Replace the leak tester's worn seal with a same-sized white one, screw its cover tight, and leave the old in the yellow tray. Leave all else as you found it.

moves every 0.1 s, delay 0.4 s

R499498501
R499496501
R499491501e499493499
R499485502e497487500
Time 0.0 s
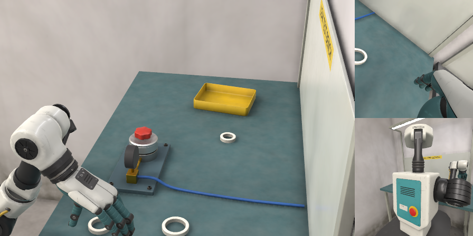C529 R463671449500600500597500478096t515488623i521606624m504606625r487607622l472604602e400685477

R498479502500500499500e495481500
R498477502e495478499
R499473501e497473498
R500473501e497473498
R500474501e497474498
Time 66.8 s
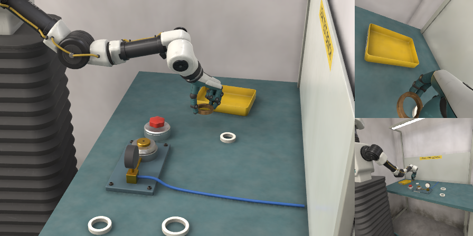C529 R525685613500600500577500564050t515515624i524579626m506580625r490543556l478542551e433639612

B506499545
B504500532
B502500516
hold
Rt502513499
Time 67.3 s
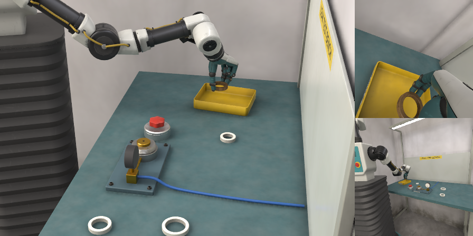C529 R536685649500600500561500579050t515515624i524579626m506580625r490543556l478542551e444639626

hold
hold
hold
hold
hold
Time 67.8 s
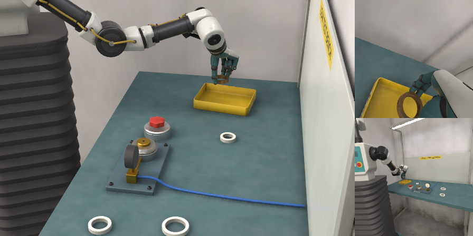C529 R537685660500600500556500583050t515515624i524579626m506580625r490543556l478542551e447639631

hold
R499510498
R500523496
R500530495t500514498
R500527496
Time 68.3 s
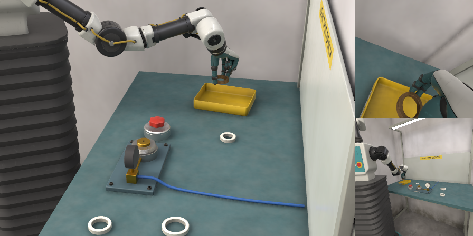C529 R538685659500600500556500583050t516515625i524580626m506580625r490543556l478542551e447639631

R499523498
R498519499
R498514501
R498509501
R499503501
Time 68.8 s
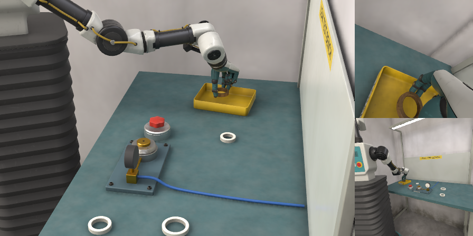C529 R538698657499600500556500583050t516515625i524580626m506580625r490543556l478542551e449638630

hold
hold
hold
R498498501500501500500t500507499i500497499m500497499
R498498501500502500500t500501500i500499500m500499500
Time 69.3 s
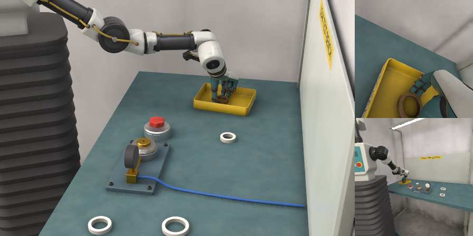C529 R538704657500600500556500583050t516515625i524580626m506580625r490543556l478542551e450636631

R498498501500503499500t500498500i500502500m500502500
R499498500500503499500t500496500i500504500m500504500
R499498500500503500500t500496500i500505500m500505500
R499495500500503500500t500496500i500503500m500503500
R498482501t500498500m500501500r500499502l500499501
R498468499r500498506l500498505
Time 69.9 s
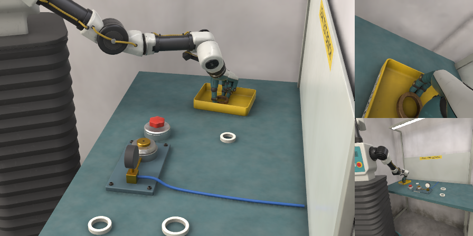C529 R538704657500600500559500581053t515513625i524581626m506581625r490543556l478542551e449637631

R498458489r500498505l500499504
R496460475500501500500r500497505l501499506
R496467460500504500500r500498503
R495477450500507501500r500499503l501499504
R495485444500509501500l500500502
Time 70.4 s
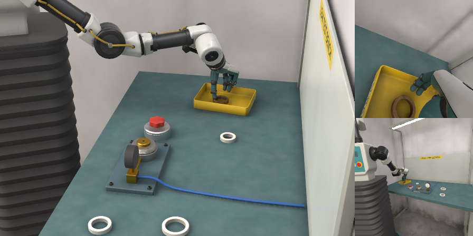C529 R538696657501600500561499579061t515509625i524585625m506585625r490541559l478540554e447640630

R495489444500510501500r500501502
R494492443500510500500
R494494443500509500500
R494497442500509500500r500500501
R495498442500509500500
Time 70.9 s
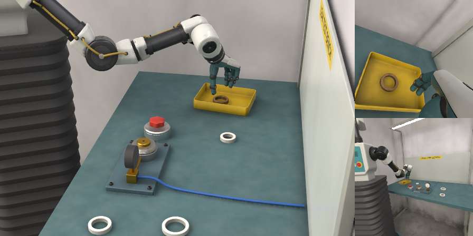C529 R536683633500600500569500572061t515509625i524585625m506585625r490539564l479539559e443645615

R495499443500509500500
R495499443500510500500
R494501442500510500500
R494502442500510500500
R494505443499509500500
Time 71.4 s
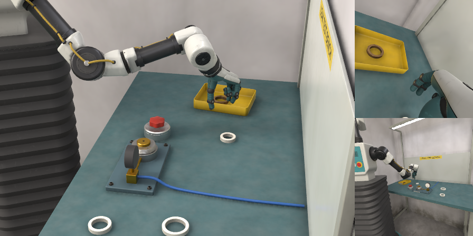C529 R534682603500600500580500560061t515509625i524585625m506585625r490540566l478539559e438644592

R494509444499509500500
R495515453500509500500
R496519465500509500500
R498514482499506500500
hold
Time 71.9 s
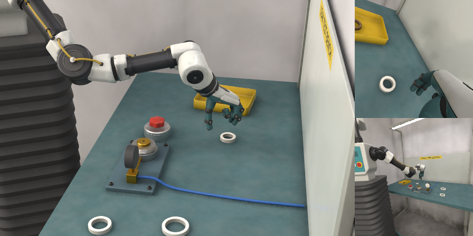C529 R532684573500600500589500545061t515509625i524585625m506585625r490540566l478539559e433637575

R499498501
hold
hold
hold
B499499496
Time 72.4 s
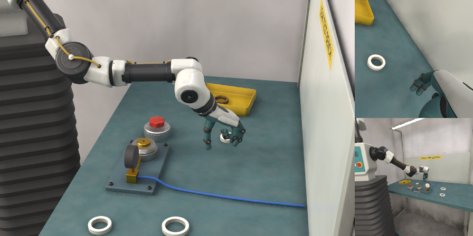C529 R531691560500600500593500536061t515509625i524585625m506585625r490540566l478539559e433635572

B496498485
B491496469
B486494454
R495497499 B482493441
B480492432
B479491428
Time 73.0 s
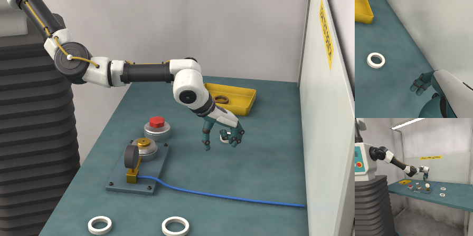C529 R530691557499600499594501534061t515509625i524585625m506585625r490540566l478539559e431635571

R500497503500500499500 B479491428
B480492431
B483493440
B486494453
B490496467
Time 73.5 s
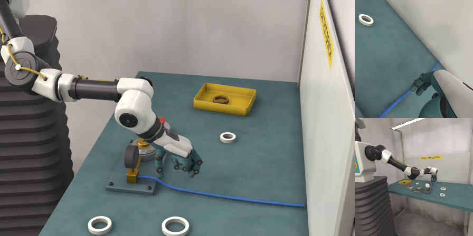C529 R495691519500600500599500514061t515509625i524585625m506585625r490540566l478539559e402635554

B495498483
hold
hold
hold
hold
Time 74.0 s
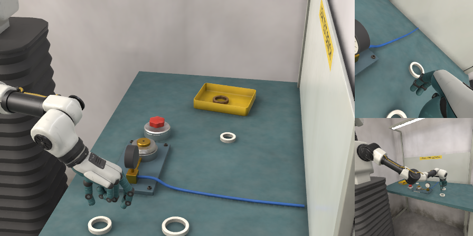C529 R458690493501600500600499494061t515509625i524585625m506585625r490540566l478539559e373635544

hold
hold
hold
hold
R495514502
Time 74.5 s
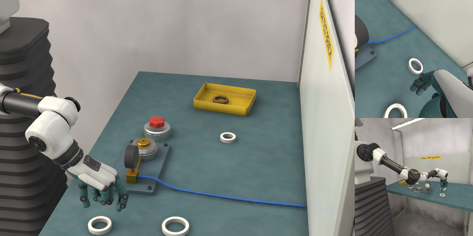C529 R457691492500600500600500493061t515509625i524585625m506585625r490540566l478539559e372635544

R491530502
R491532503
R496521502
R499513502
R500509502
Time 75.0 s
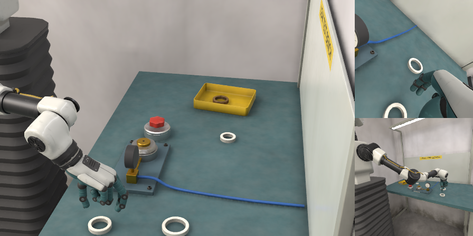C529 R457692491500600500600500493061t515509625i524585625m506585625r490540566l478539559e372635544

hold
R499500502
hold
hold
Rt500505500i500495500m500495500
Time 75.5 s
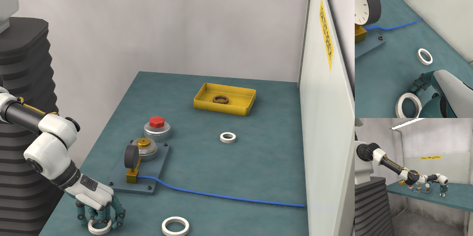C529 R455705492500600500600500493061t515509625i524585625m506585625r490540566l478539559e376637547

hold
Ri500495500m500495500
Rt500504500i500495500m500495500
Rt499500500i500499500m500499500
Rt500505500i500498500m500499500r500501499
Rt500508499m500498499r500500497l501500497
